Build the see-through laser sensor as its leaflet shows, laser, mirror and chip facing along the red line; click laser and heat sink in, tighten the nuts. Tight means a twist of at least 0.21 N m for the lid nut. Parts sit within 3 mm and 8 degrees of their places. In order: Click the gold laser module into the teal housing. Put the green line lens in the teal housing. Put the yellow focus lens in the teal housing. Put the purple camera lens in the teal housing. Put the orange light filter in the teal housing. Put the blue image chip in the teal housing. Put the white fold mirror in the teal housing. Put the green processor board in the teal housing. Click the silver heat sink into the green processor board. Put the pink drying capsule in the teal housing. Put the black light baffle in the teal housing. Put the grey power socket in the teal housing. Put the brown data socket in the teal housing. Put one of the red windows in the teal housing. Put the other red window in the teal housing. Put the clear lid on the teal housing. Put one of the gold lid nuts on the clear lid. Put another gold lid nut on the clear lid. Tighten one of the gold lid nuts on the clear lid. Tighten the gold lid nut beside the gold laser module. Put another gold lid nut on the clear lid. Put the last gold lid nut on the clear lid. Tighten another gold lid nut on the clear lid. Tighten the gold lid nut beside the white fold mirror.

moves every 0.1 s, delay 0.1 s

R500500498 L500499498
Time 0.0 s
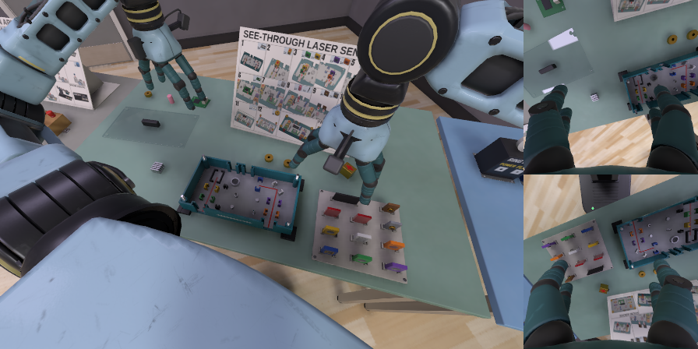C558 R532574300500600500416500554112t519434631i519566631m481566631r481434631e594530256 L450573357500600500584500446111t519566631i519434631m481434631r481566631e399551310 E533557

hold
L501499498
L502499499
L503499499500501500500
R501499499e499501501 L504499499e502498502
Re499501501 L505498499501502500500e502499503
L505498499e503500504
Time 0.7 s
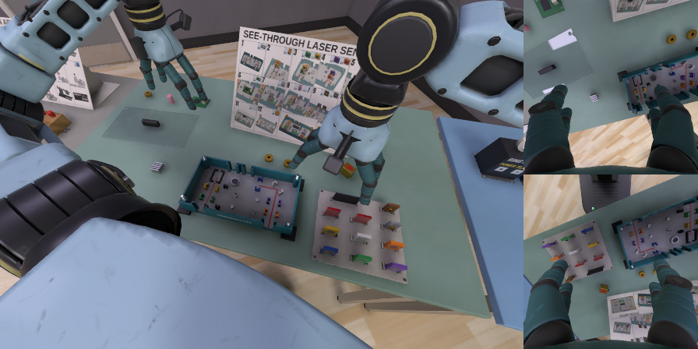C558 R532574300500600500416500554112t519434631i519566631m481566631r481434631e594530256 L451573357500600500584500445111t519566631i519434631m481434631r481566631e400550310 E533557

L505498499501502501500e502496503
L505497499501502501500e502496504
Re500498500 L505496499501502501500e502494503
R500500498 L504497499501502501500e501496503
Re499500500 L503497499e501494502
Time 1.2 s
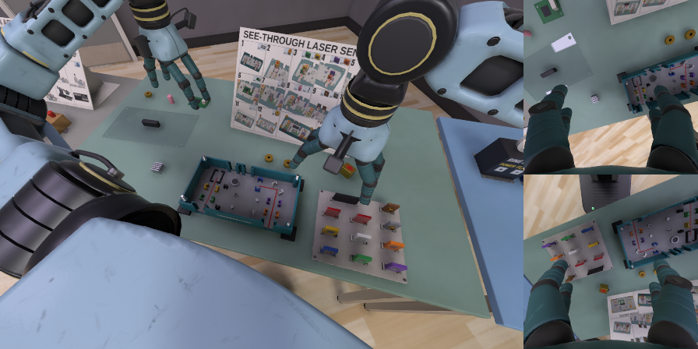C558 R532574300500600500416500554112t519434631i519566631m481566631r481434631e594530256 L453572357499600501582502443111t519566631i519434631m481434631r481566631e401549311 E533557

L501497499501501501500e501494500
L500497499501500501500e500495499
L499497499e500495498
L498497499501499501500e499496498
L497498499e499497497
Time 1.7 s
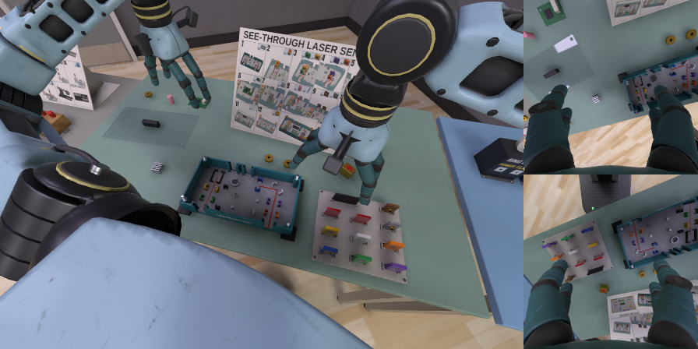C558 R532574300500600500416500554112t519434631i519566631m481566631r481434631e594530256 L453572358497600502582503442111t519566631i519434631m481434631r481566631e401547311 E533557

L496499498500499501500e498498497
L495499498500499500500e498498498
L495500498500498500500e496494495
L495501498500498499500e495493494
L495502498499498499500e496495495
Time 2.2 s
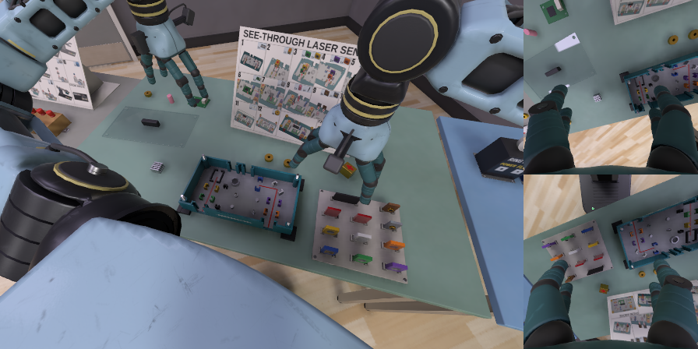C558 R532574300500600500416500554112t519434631i519566631m481566631r481434631e594530256 L452571358497600502583504444111t519566631i519434631m481434631r481566631e400544310 E533557

L496502497e496498496
L497502497499499499500e497501498
L498502497499499498500e498502499
L499502498e498504500
L499502498e499504500
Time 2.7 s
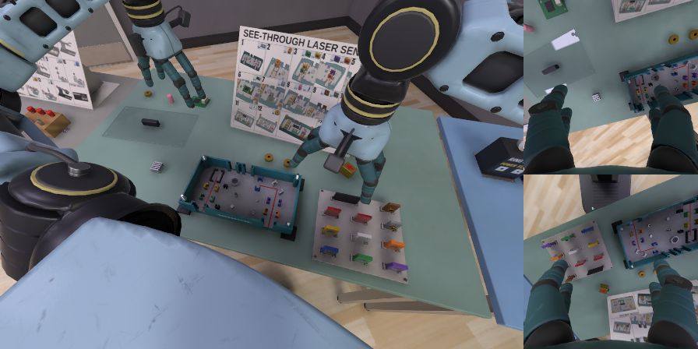C558 R532573300500600500416500554112t519434631i519566631m481566631r481434631e594530256 L450572357499600501584501445111t519566631i519434631m481434631r481566631e398542308 E533557

L500502498500499499500e499504501
Le500503501
Le500503502
Le500502502
Le500502502
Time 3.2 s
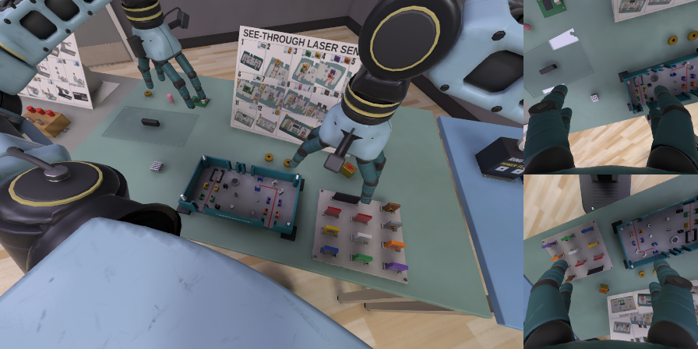C558 R532573300500600500416500554112t519434631i519566631m481566631r481434631e594530256 L450573357500600500584500446111t519566631i519434631m481434631r481566631e398544307 E533557

Le500502502
Le501502502
Le500502502
Le500501502
hold
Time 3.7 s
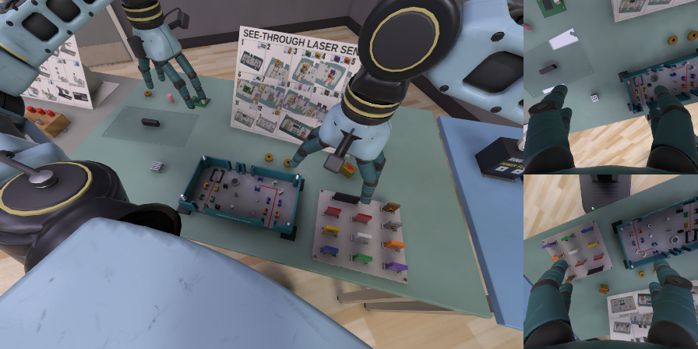C558 R532573300500600500416500554112t519434631i519566631m481566631r481434631e594530256 L450573357500600500584500446111t519566631i519434631m481434631r481566631e398544308 E533557

hold
R510495491500501500500 L512496496499504500500t500489500i500511500m500511500r500489500
R522491483500504500500 L526494494499510500500t500488500i500512500m500512500r500488500
R537493472500509500500 L543497491499526500500t500489500i500511500m500511500r500489500
R547500465500515500500 L555504490499542501500t500489500i500511500m500511500r500489500
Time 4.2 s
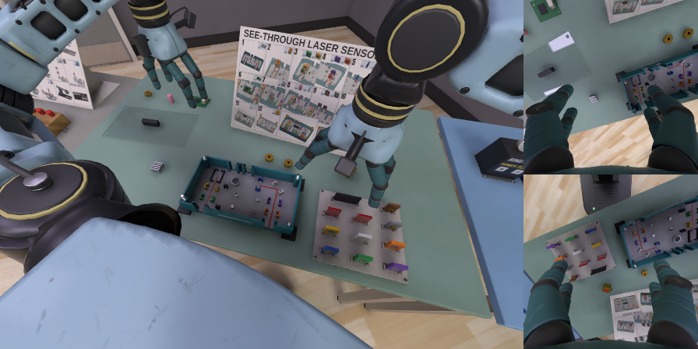C558 R536572297500600500417500556112t519434631i519566631m481566631r481434631e597529254 L455572356500600499581500441095t519555631i519444631m481444631r481556631e400545310 E533557

R554507459500520500500 L559511489499555502500t500489500i500511500m500511500r500489500
R556511457500524500500e542509443 L558514489499561502500t500489500i500511500m500511500r500489500
R557514456499527500500e538509437 L554515489499564502500t500489500i500511500m500511500r500490500
R556516456499529500500 L550516489499565502500t500489500i500511500m500511500r500489500e535506525
R556517456499531500500 L547516490500565502500t500489500i500511500m500511500r500489500e533502521
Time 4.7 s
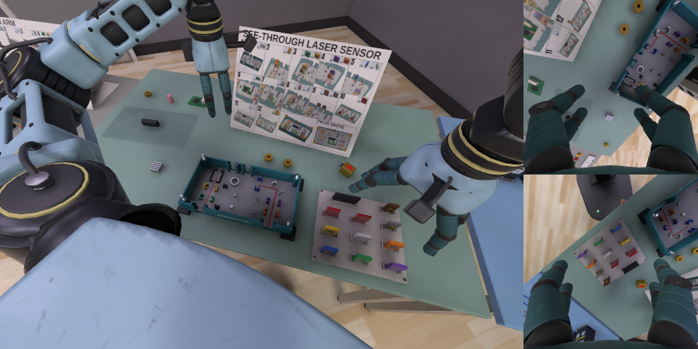C558 R557575282499600501438499578112t519434631i519566631m481566631r481434631e613533234 L477577353496600499515500401064t519539632i519459632m481459632r481542632e413550323 E533557

R556518456499532500500 L546515490501565502500t500495500i500511500m500511500r500489500e531498518
R557519456499533499500 L545514491501565502500t500495500i500505500m500505500r500495500e530499516
R557519456498533499500 L543514491502565502500i500505499m500505499r500495499e530500514
R556520456498532499500 L542515491502565501500t500493498i500508498m500508498r500491498e529504512
R555521457499532500500 L540515492502565501500t500499499i500502499m500502499r500498499e527505510
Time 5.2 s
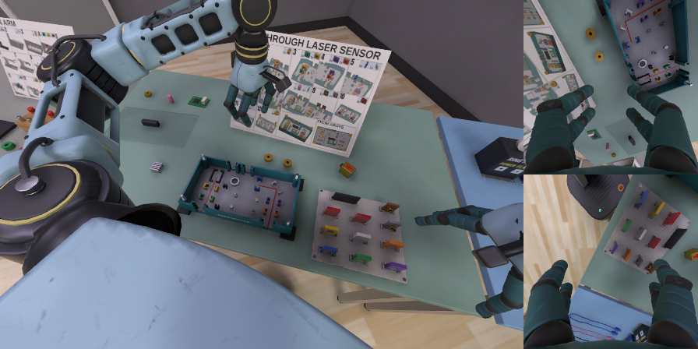C558 R580583265500600501478499598112t519434631i519566631m481566631r481434631e621539204 L496583350494600505430499429043t519529631i519470631m481470631r481530631e426550331 E533557

R555522457499531500500 L540515492502566500500r500499500e527504509
R555523458499530499500 L539515492503566500500t500502501i500499501m500499501r500502501
R554524458499527499500 L539515492503565499500
R553524459499524499500 L539515492503565499500
R547525463499519499500 L539515493503565498500
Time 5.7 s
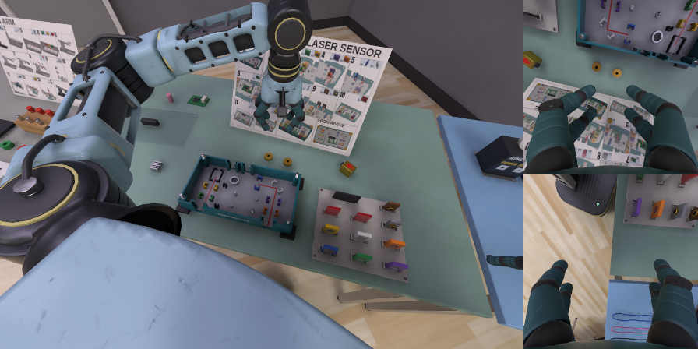C558 R603591248499600501520499598112t519434631i519566631m481566631r481434631e615546175 L512588347501599511401499514040t519528631i519472631m481472631r481528631e437551335 E533557

R541524468499515499500 L539516493503565498500
R530524476 L540517493502565497500
R521523483 L540517493502565497500e524506502
R512516490 L542518493501566497500
L543519493501566496500
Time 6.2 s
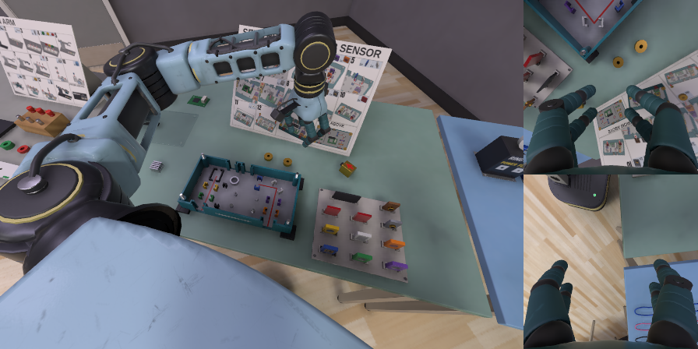C558 R617602238499600500535500594112t519434631i519566631m481566631r481434631e607549162 L530596344512599507452500588040t519528631i519472631m481472631r481528631e446555337 E533557

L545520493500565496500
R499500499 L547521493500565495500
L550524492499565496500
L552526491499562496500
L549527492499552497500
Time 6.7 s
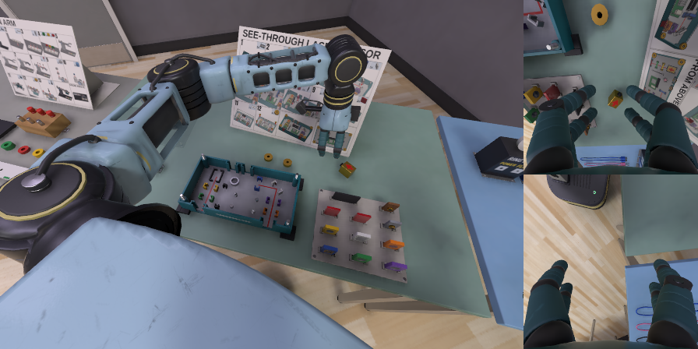C558 R618603237500600500535500594112t519434631i519566631m481566631r481434631e606549161 L549605341516598491542501591040t519528631i519472631m481472631r481528631e462559336 E533557

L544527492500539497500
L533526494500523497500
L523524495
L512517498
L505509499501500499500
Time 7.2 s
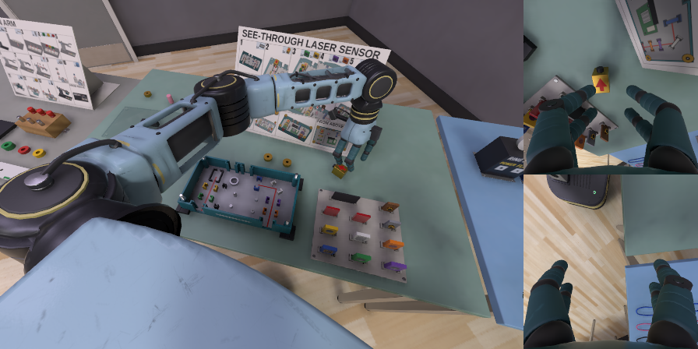C558 R618604237500600500535500594112t519434631i519566631m481566631r481434631e605549161 L565616338513598483577500563040t519528631i519472631m481472631r481528631e482562329 E533557

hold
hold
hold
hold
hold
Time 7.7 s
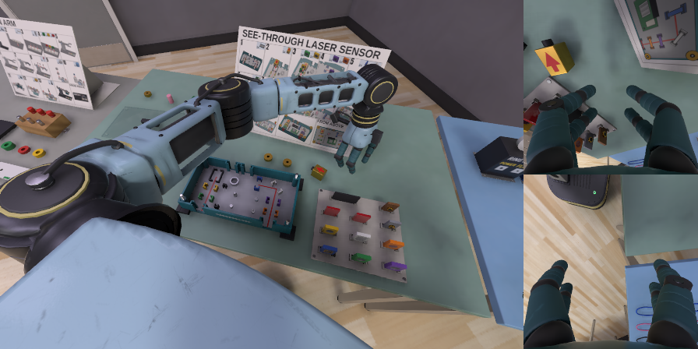C558 R618604237500600500535500594112t519434631i519566631m481566631r481434631e606549161 L566617338514598484577499563040t519528631i519472631m481472631r481528631e484563328 E533557

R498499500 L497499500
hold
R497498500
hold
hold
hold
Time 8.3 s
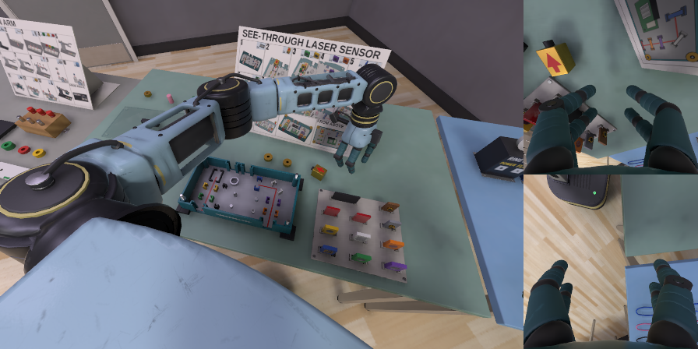C558 R617603237500600500535500594112t519434631i519566631m481566631r481434631e606549161 L566617338514598484577499563040t519528631i519472631m481472631r481528631e483563328 E533557

L491488499500498500500
L482478497500495500500
L466476496500491500500
L453483494500489500500
L448495493499488500500
L451507493499489501500
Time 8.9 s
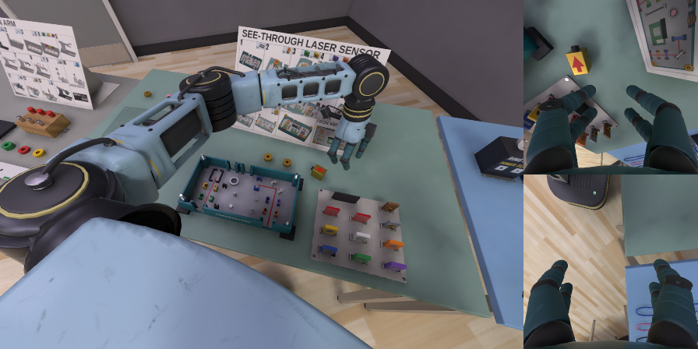C558 R617603237500600500535500594112t519434631i519566631m481566631r481434631e605549161 L557611337515598486572499570040t519528631i519472631m481472631r481528631e473562333 E533557

L464517495499492501500e464506504
R500500499 L476521496499494501500
L487517498
hold
hold
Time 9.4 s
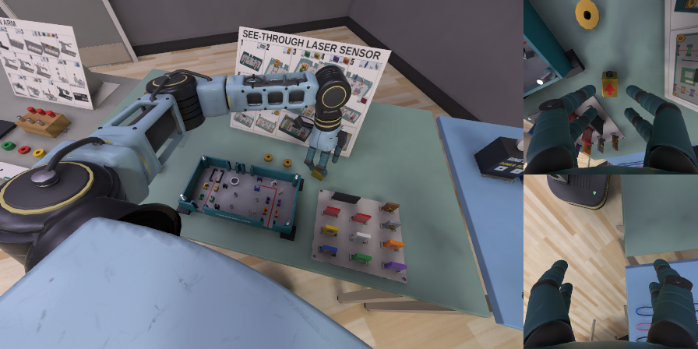C558 R617603237500600500535500594112t519434631i519566631m481566631r481434631e606549161 L544616336517598488564499577040t519528631i519472631m481472631r481528631e458565335 E533557

hold
hold
hold
L499506499
L500513500
L500517500
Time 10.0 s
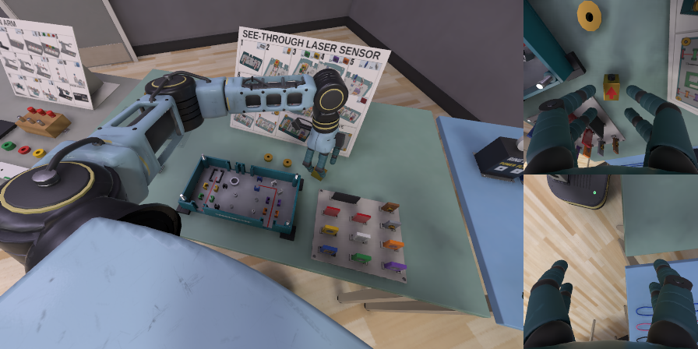C558 R617604237500600500535500594112t519434631i519566631m481566631r481434631e606549161 L543618335516598487563500578040t519528631i519472631m481472631r481528631e458566335 E533557

L500517500t500494500i500506500m500506500r500494500
L499514500t500496499i500504499m500504499r500496499
L499511499t500490497i500515496m500515496r500485496
Lt500495500i500505500m500505500r500495500
L499503499i500503501m500503501r500497501
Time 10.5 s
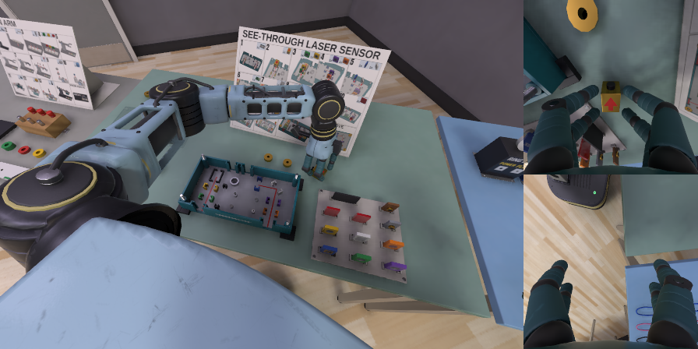C558 R617604237500600500535500594112t519434631i519566631m481566631r481434631e606549161 L544624335516598487563500578028t519523630i519478630m481478630r481522630e458568334 E533557

Lt500498500i500505499m500505499r500495499
Lt500489495i500519492m500519492r500481492
Lt500481491i500530484m500530484r500470484
L499499500t500481491i500531483m500531483r500469483
L499495500i500530484m500530484r500470484
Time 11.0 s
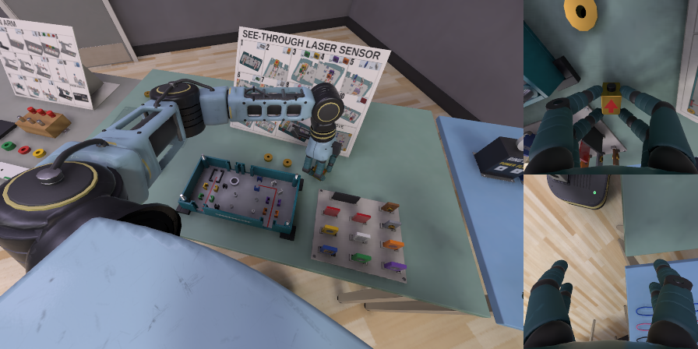C558 R618604237500600500535500594112t519434631i519566631m481566631r481434631e606549161 L544625335516598487563500578020t519519630i519482630m481482630r481519630e458569334 E533557

L499492500
Lt500484494i500527487m500526487r500474487
L499495500t500489496i500521491m500520491r500480491
hold
Lt500486495i500524489m500524489r500476489
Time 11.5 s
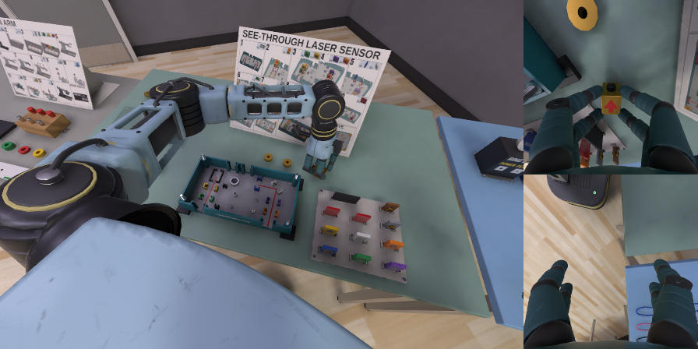C558 R617604237500600500535500594112t519434631i519566631m481566631r481434631e606549161 L544624335516598487563500578020t519518629i519483630m481483630r481518630e458568334 E533557

Lt500484494i500527487m500527487r500473487
Lt500482492i500530484m500530484r500470485
L499498499
L501498496500501500500e502492502
L503498494500502499500e505480505
L503499493e506467507
L500500497500501500500e506459507
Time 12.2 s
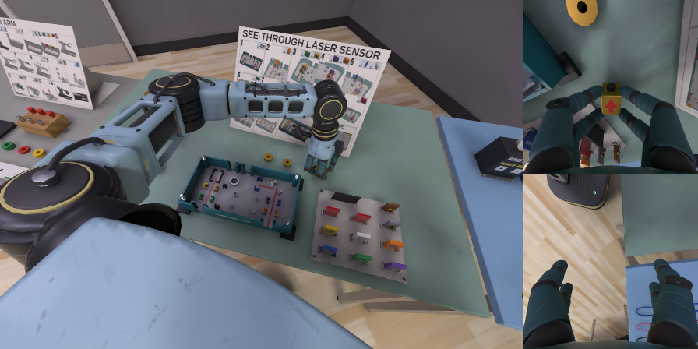C558 R617604237500600500535500594112t519434631i519566631m481566631r481434631e606549161 L545623334516598487564499577019t519519629i519483630m481483630r481518630e459566335 E533557

L496500503500499501500e505458505
Re501502501 L494499507500498501500e504464503
L494498507e503475502
Re500504501 Le501489501
hold
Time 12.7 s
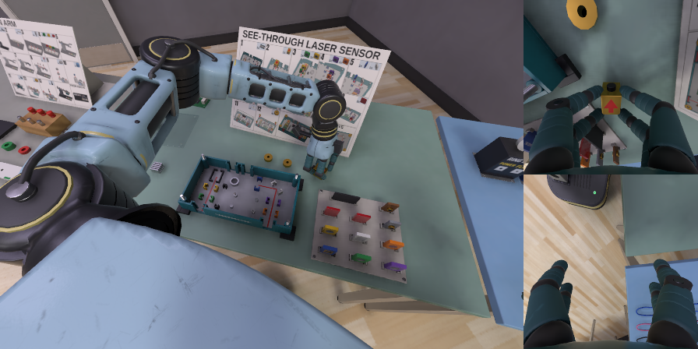C558 R617604237500600500535500594112t519434631i519566631m481566631r481434631e606549161 L544624335516598487563500577019t519518629i519483630m481483630r481518630e461551337 E533557

hold
hold
hold
L497486495500486500500
L495472491500471500500
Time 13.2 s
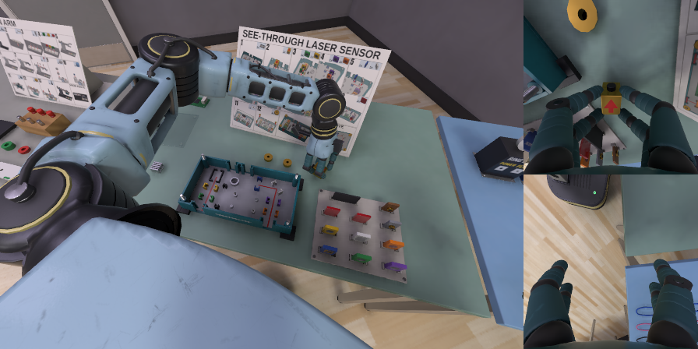C558 R617603237500600500535500594112t519434631i519566631m481566631r481434631e606549161 L544623336516598487563500578019t519518629i519483630m481483630r481518630e461550337 E533557

L493460487500454500500e484475501
Re500499501 L491457485500443500500e486470499
L491457483500438500500
L491460482500439500500
L492465483500450500500
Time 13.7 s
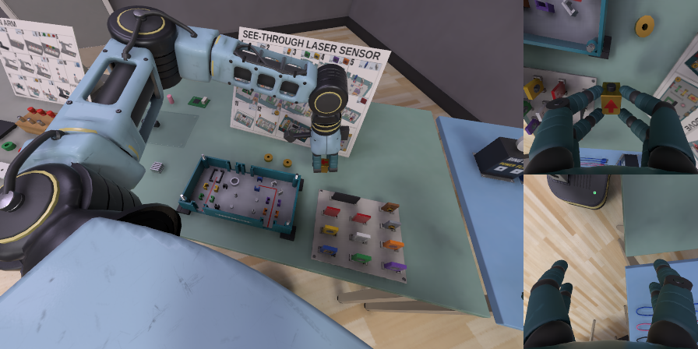C558 R618604237500600500535500594112t519434631i519566631m481566631r481434631e606549161 L541608330520598501499500600019t519518629i519483630m481483630r481518630e455541337 E533557

L492472485500464500500
L494482490499479500500
hold
L497496498
hold
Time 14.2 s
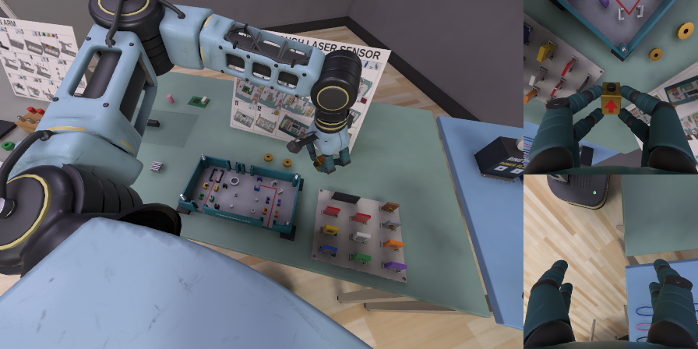C558 R618603237500600500535500594112t519434631i519566631m481566631r481434631e606549161 L539599326519598508459500591019t519518629i519483630m481483630r481518630e454535336 E533557

hold
hold
B499502499
B497509497
B493519493
B489530490
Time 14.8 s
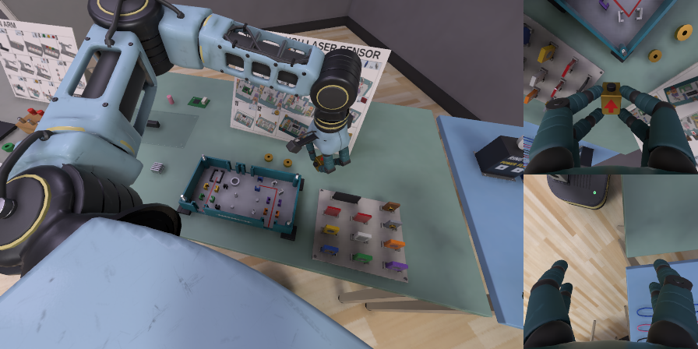C558 R617604237499600500535500594112t519434631i519566631m481566631r481434631e605549161 L539599326518598508459500591019t519518629i519483630m481483630r481518630e453535336 E533557

B485540487
L496499500 B482548484
B480554481
B479560479
B478564478
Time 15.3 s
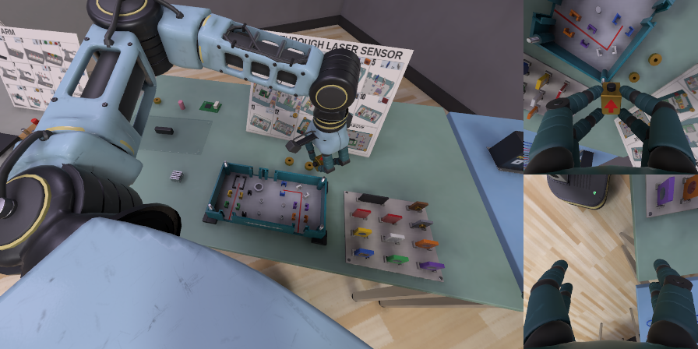C558 R617603237500600500535500594112t519434631i519566631m481566631r481434631e606549161 L539599326519598508459500591019t519518629i519483630m481483630r481518630e453535336 E533557

B477566478
B476566478
B476564478
B478561479
B480556480
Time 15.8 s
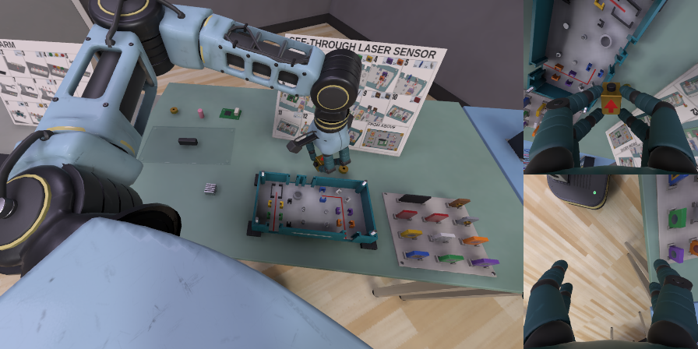C558 R618603237500600500535500594112t519434631i519566631m481566631r481434631e610549161 L539599326519598508459500591019t519518629i519483630m481483630r481518630e457535335 E533557

B482550483
B485542486
B488533489
B491523492
B495513495
